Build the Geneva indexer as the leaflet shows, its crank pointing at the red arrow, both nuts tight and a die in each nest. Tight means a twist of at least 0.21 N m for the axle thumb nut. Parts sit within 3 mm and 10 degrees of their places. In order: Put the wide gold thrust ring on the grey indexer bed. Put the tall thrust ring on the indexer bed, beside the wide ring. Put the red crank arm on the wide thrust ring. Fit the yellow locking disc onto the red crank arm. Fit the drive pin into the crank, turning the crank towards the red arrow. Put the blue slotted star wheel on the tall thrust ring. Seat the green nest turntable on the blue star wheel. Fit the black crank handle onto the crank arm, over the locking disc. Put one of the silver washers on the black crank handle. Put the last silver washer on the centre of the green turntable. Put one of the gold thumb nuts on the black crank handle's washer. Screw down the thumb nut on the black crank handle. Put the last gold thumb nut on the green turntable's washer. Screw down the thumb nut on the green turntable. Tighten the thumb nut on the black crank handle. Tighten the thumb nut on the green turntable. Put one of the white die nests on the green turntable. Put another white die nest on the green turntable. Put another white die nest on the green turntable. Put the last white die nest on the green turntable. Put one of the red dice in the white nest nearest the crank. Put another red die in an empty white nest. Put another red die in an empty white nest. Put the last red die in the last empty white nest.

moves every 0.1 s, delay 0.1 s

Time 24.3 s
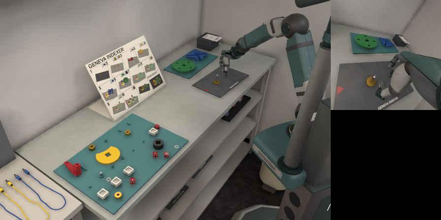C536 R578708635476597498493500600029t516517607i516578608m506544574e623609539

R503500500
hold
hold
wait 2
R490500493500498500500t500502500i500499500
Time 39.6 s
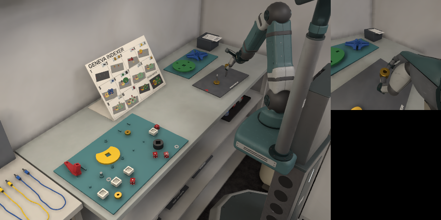C536 R589716653455587521543500590013t518527607i518565609m506545563e611604559

hold
R500500500
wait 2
R500501500501500500500
R499502500501501501500
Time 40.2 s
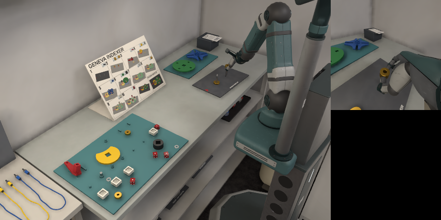C536 R589717653455587522543500590013t518527607i518565609m506545563e611604559

R499504500
R500505500
R500507500
R500507500
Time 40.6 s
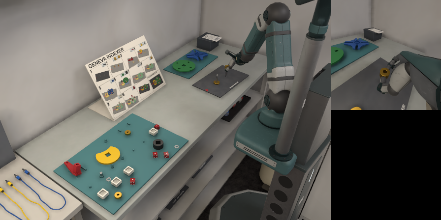C536 R589719653455586523544499590013t518527607i518565609m506545563e611605560

R500507500
R500506500
hold
R500501500
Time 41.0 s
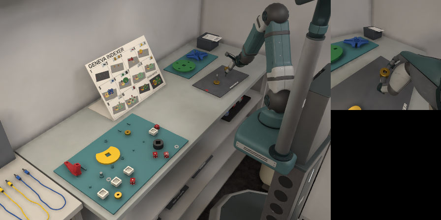C536 R589722653455586522544499590013t518527607i518565609m506545563e610606563

hold
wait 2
R500506500
R500514500
R500518500
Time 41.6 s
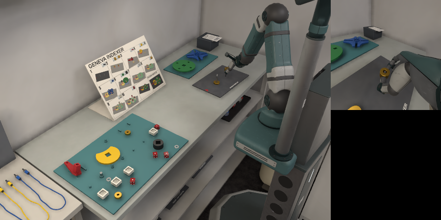C536 R589723653455586523544499590013t518527607i518565609m506545563e610607564

R500517500
R500514500
R500510500
R500506500
